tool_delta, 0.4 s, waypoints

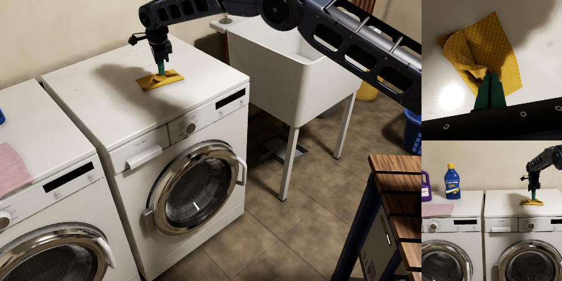R -208 644 1146, -4 99 13, -29 -14 95, 2. Camera 1532, -3 65 76, 100 4 0

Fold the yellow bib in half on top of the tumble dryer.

R484526505500501492498
